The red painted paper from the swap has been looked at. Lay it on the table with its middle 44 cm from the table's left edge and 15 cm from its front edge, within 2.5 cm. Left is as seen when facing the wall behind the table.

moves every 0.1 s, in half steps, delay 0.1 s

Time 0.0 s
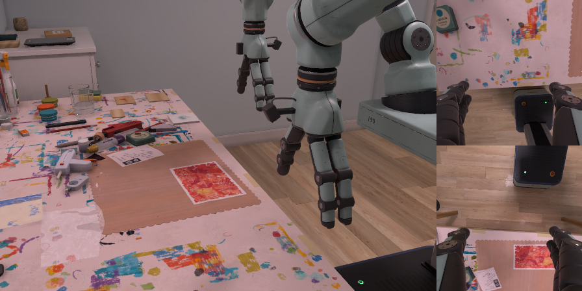C522 R523586556500600500532500405152t500408677i515590678m485590678e586470598 L537587415500600500468500595152t500592677i515409678m485409678e617485434

hold
L497500503t500496500i500504500m500504500
L496500511t500493500i500508500m500508500
L489500524t500490500i500510500m500510500
L480500537t500490500i500510500m500510500
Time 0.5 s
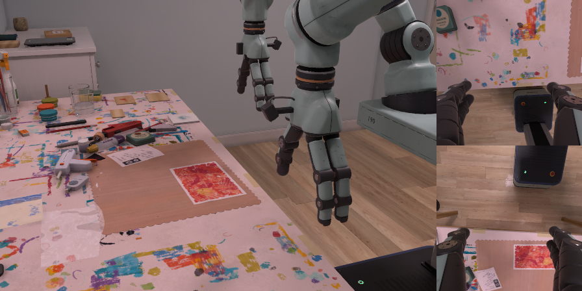C522 R523586556500600500532500405152t500408677i515590678m485590678e586470598 L535587418500600500468500595144t500585677i515418678m485418678e616485435

L473502549t500491500i500510500m500510500
L469506561500498500500t500493500i500504500m500504500
L465506570t500494500i500504500m500504500
L461506578t500502500i500501500m500501500
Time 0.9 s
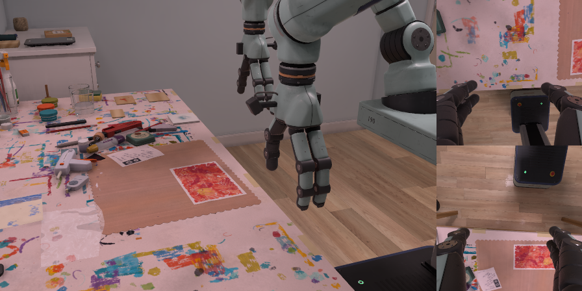C522 R523586556500600500532500405152t500408677i515590678m485590678e586470598 L529588430500600500467500594125t500574677i515426678m485426678e611486441

L460504583500498500500t500496502i500509501m500509501
L459504587t500502500i500502500m500502500
L457506587t500497499
L455510587t500494500i500503500m500503500
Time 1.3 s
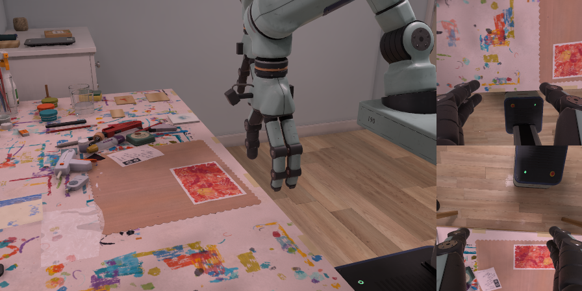C522 R523586556500600500532500405152t500408677i515590678m485590678e586470598 L519590451501600500466500594120t500573677i515430679m485430679e603490451

L457512585500498502500t500486501i500510501m500510501
L460510583t500501500i500499500m500499500
L460512583t500505499e467532542
L458514583502498500500i500494499m500494499
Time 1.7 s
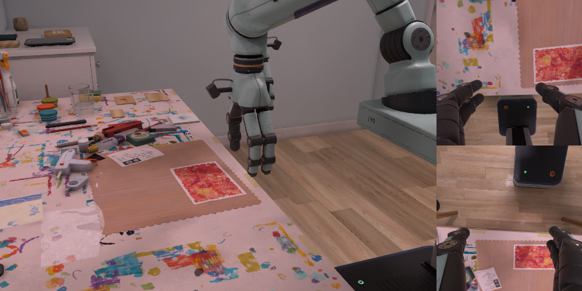C522 R523586556500600500532500405152t500408677i515590678m485590678e586470598 L511592466500600500465500594115t500570678i515432679m485432679e595496461

L456520583
L456522583
L456526581
L456528581500498502500
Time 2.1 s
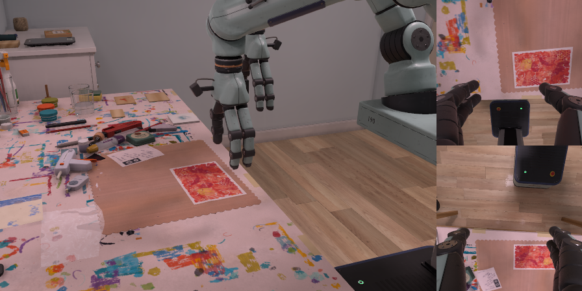C522 R523586556500600500532500405152t500408677i515590678m485590678e586470598 L502596484500600500464500593120t500572677i515430678m485430678e587507472

L459536577
L464544574
L468550565
L473554551502498500500
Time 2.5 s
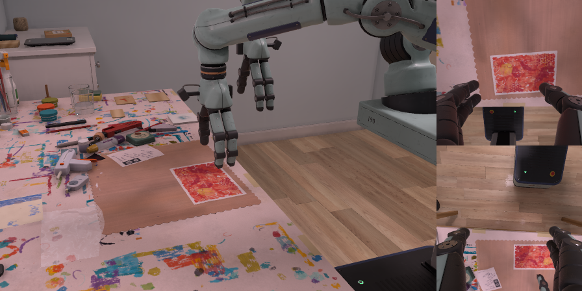C522 R522586556500600500532500405152t500408677i515590678m485590678e586470598 L493607501500600500463500593120t500572677i515430678m485430678e580524485

L480554537
L487552522
L494540511500500502500
L497528503
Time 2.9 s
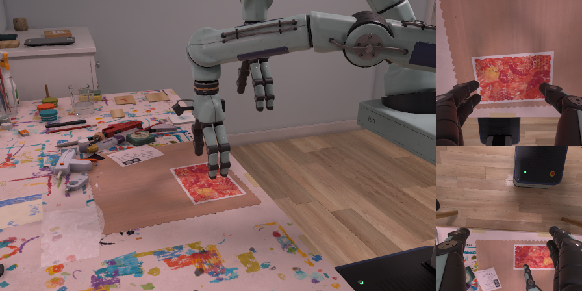C522 R522586556500600500532500405152t500408677i515590678m485590678e586470598 L491617505500600500463500593120t500572677i515430678m485430678e578537489

L500514502
hold
hold
hold
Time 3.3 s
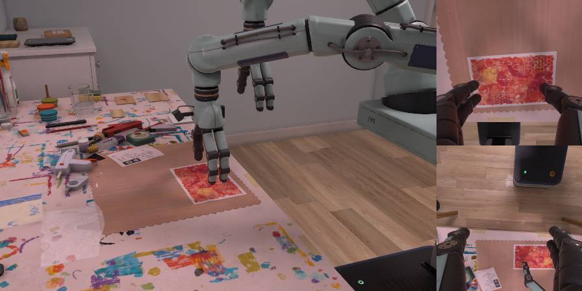C522 R523586556500600500532500405152t500408677i515590678m485590678e586470598 L491618505500600500463500593120t500572677i515430678m485430678e578538489

hold
L500504498
L500508498
L500514498
L500518498
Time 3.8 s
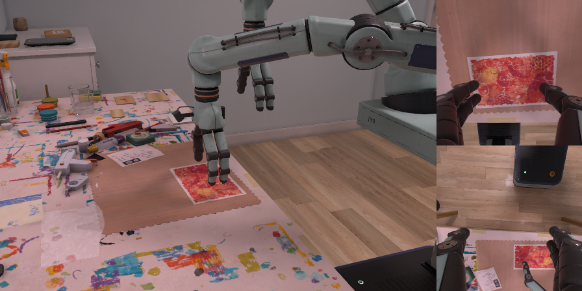C522 R523586556500600500532500405152t500408677i515590678m485590678e586470598 L491619505500600500463500593120t500572677i515430678m485430678e578538489

L500522500
L500522500
L500524500498500500500
L500522500
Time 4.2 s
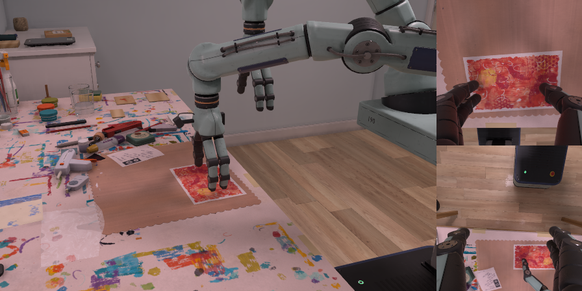C522 R522586556500600500532500405152t500408677i515590678m485590678e586470598 L491623505500600500463500593120t500572677i515430678m485430678e577541489

L498516500
L498508500
L500506500
hold
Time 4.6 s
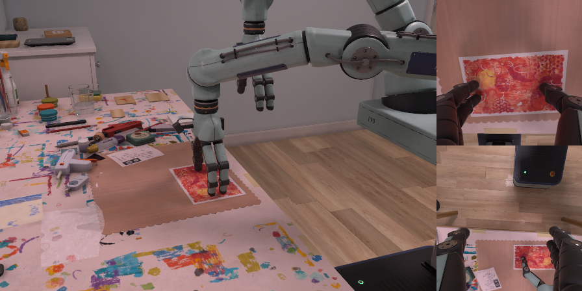C522 R523586556500600500532500405152t500408677i515590678m485590678e586470598 L491626505500600499463501593120t500572677i515430678m485430678e577543490

hold
L503506495
L505508487
L507508475t500500499
L509508467m500499500
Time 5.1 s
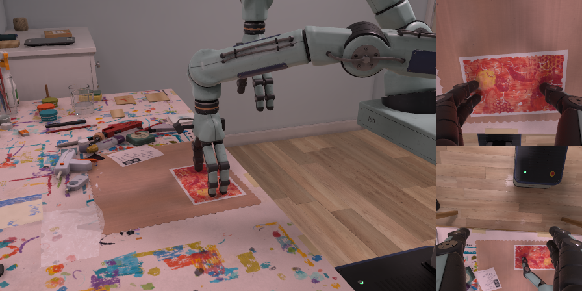C522 R523586556500600500532500405152t500408677i515590678m485590678e586470599 L491626504500600499463501593120t500573677i515430678m485430678e577540488

L510506463
L510506461t500499500i500499500
L512504462
L512504464
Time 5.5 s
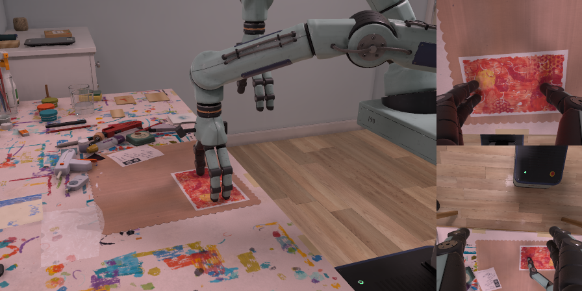C522 R523586556500600500532500405152t500408677i515590678m485590678e586471598 L493626496500600499463501593120t500573676i515430678m485430678e578533482

L508504473500502500500t500499501
L506506483t500499501
hold
hold
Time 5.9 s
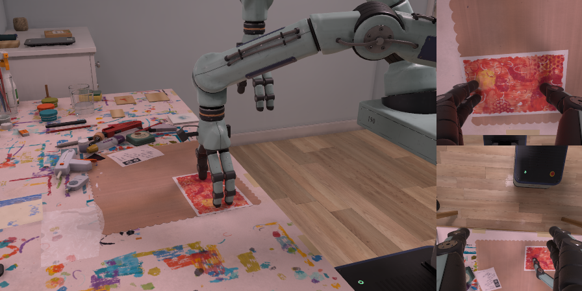C522 R523586556500600500532500405152t500408677i515590678m485590678e586470598 L494626491500600499463501593121t500573676i515429678m485430678e578530479

L500506498
hold
Lt500498501
Lm500499500
L503506495
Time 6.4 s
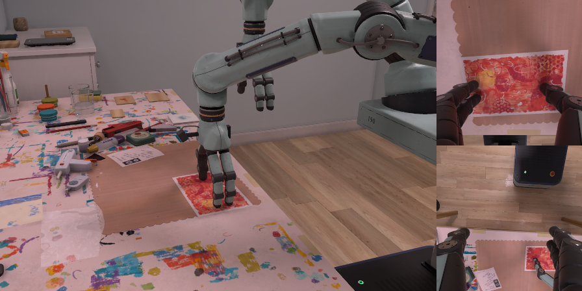C522 R523586556500600500532500405152t500408677i515590678m485590678e586470598 L494626491500600499463500593120t500572677i515429678m485430678e578530479

L505506487t500498500
L507506475e501494478
L509506467
L511504459500502498500
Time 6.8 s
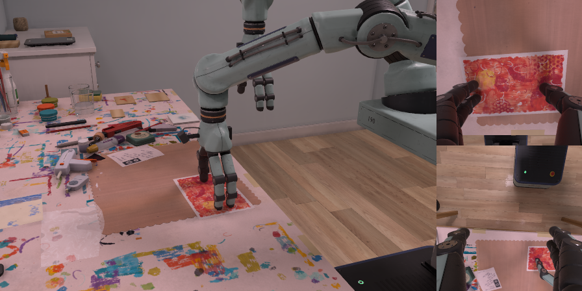C522 R523586556500600500532500405152t500408677i515590678m485590678e586470598 L495626487500600499463501593120t500572677i515429678m485429678e579528475

L512504453i500501500
L513504450
L515504448
L515504450498502500500t500498500
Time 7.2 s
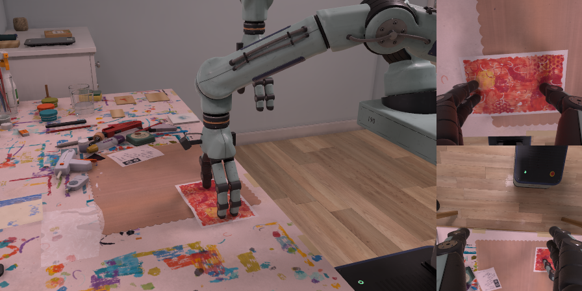C522 R523586556500600500532500405152t500408677i515590678m485590678e586470598 L498626476500600500464500593120t500572677i515430678m485429678e580525469

L513504450
L513502448
L514502446m500501500
L514504446
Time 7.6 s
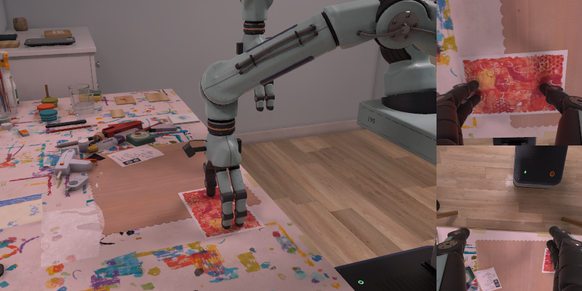C522 R523586556500600500532500405152t500408677i515590678m485590678e586470598 L501626465500600500465500594120t500572676i515430678m485429678e582522462

L513504448498502500500
L513504448
L515504448
L516504446500502498500
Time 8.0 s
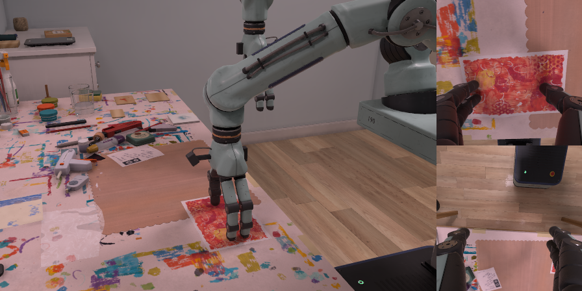C522 R523586556500600500532500405152t500408677i515590678m485590678e586470599 L503626455500600500466500594120t500572676i515430678m485430678e584520456

L516504446
L515504448i500499500
L515504448
L515504450498502500500t500500501
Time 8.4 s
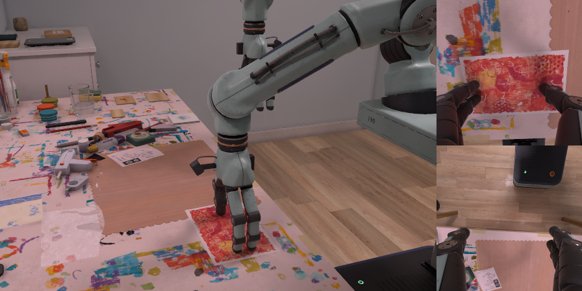C522 R523586556500600500532500405152t500408677i515590678m485590678e586470599 L506626443500600499467501594118t500571677i515430678m485430678e586519450

L512504452t500501500
L514504456
L512504464e508502473
L508504473e507504479
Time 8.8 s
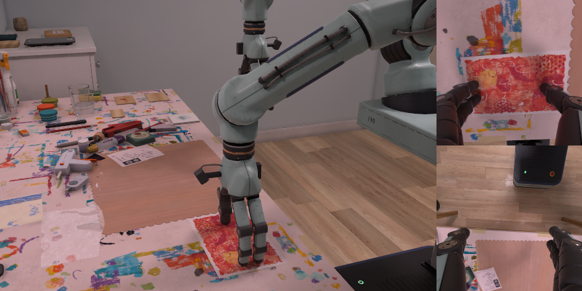C522 R523586556500600500532500405152t500408677i515590678m485590678e586470598 L508626436500600499468501595121t500573676i515430678m485430678e588518445

L506504483m500499500e503504488
Le501502496
L501504496t500498501
hold
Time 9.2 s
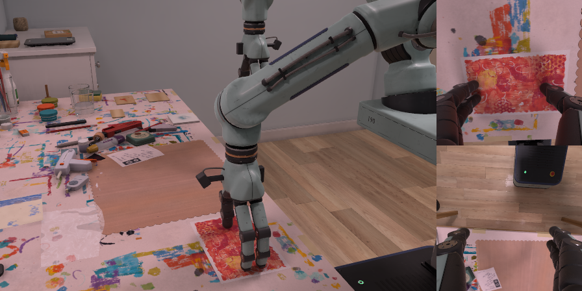C522 R523586556500600500532500405152t500408677i515590678m485590678e586470598 L509626434500600499468501595121t500573677i515430678m485430678e588518443

hold
L500498498500500500500
L500490498
L500480500
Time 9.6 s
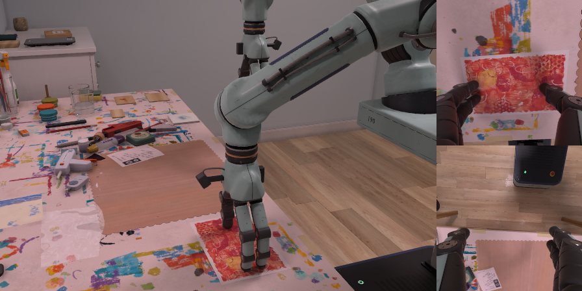C522 R522586556500600500532500405152t500408677i515590678m485590678e586470598 L509626433500600500468500595120t500571677i515429678m485429678e589518443

L502474500
L500476500t500501499
L498484498
L500492500
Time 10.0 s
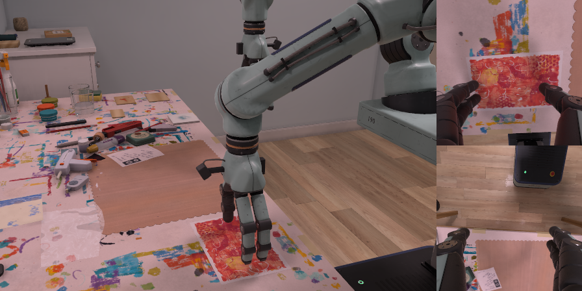C522 R523586556500600500532500405152t500408677i515590678m485590678e586470598 L509621433500600499468501595120t500572677i515429678m485429678e590515443

hold
hold
hold
L500492500t500503500i500497500m500497500
L500480498t500507500i500493500m500493500
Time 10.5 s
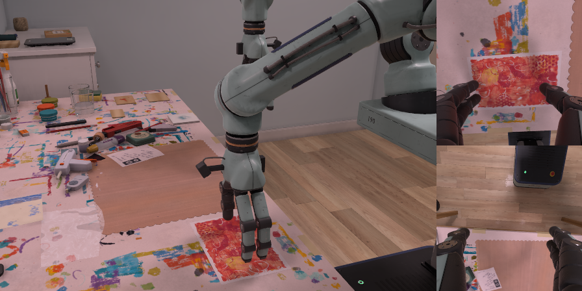C522 R522586556500600500532500405152t500408677i515590678m485590678e586470598 L509620433500600499468501595122t500573676i515429678m485429678e590515443

L505464497t500509500i500490500m500490500
L509454494t500511500i500489500m500489500
L514446491t500508501i500490500m500490500
L519446488t500506501i500492500m500492500
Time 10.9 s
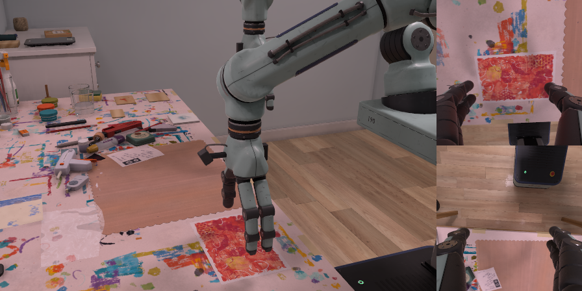C522 R523586556500600500532500405152t500408677i515590678m485590678e586470598 L511610432500600499468501595150t500586677i515414678m485414678e593509443

L524448483t500502501i500494500m500494500
L531450480t500504500m500497500
L538452475t500504499
L541454472
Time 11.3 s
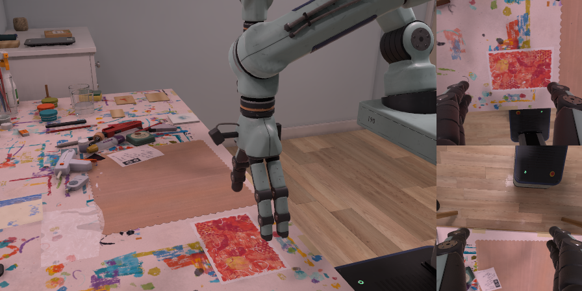C522 R522586556500600500532500405152t500408677i515590678m485590678e585470598 L517600428500600499468501595152t500591677i515409678m485409678e600499441

L543458470
L543464470502500498500
L541468472
L536470473
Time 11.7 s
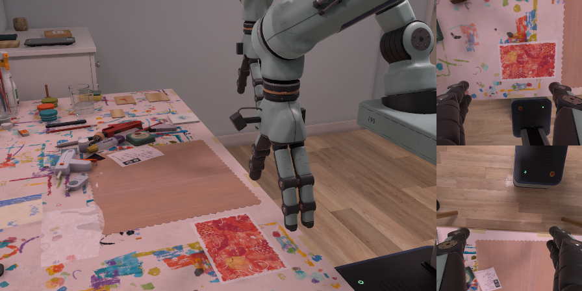C522 R523586556500600500532500405152t500408677i515590678m485590678e585470598 L527592421500600500468500595152t500592676i515409678m485409678e608491437

L527478479
L519488488
L509496494
hold
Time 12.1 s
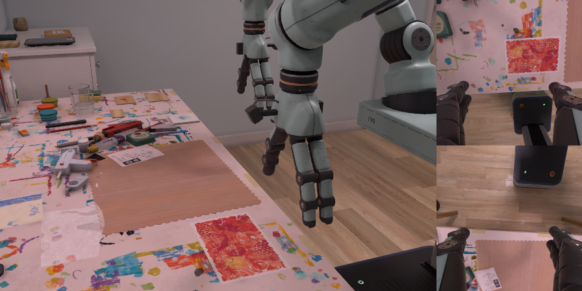C522 R523586556500600500532500405152t500408677i515590678m485590678e586470598 L530589418500600500468500595152t500592676i515409678m485409678e612488436

L500500500
hold
hold
hold
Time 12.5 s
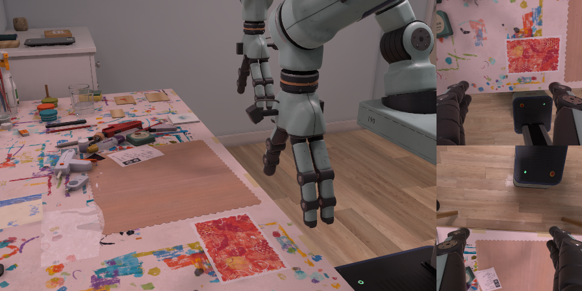C522 R523586556500600500532500405152t500408677i515590678m485590678e586470598 L530589418500600500468500595152t500592676i515409678m485409678e612488436

hold
hold
hold
hold
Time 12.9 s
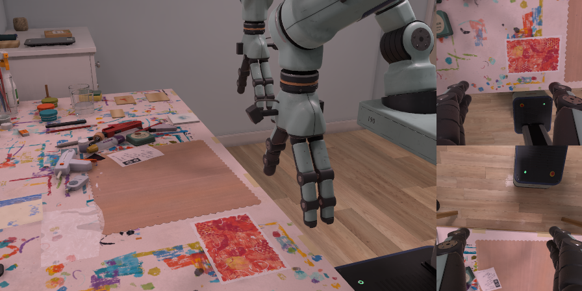C522 R523586556500600500532500405152t500408677i515590678m485590678e586470598 L530589418500600500468500595152t500592676i515409678m485409678e612488436

done
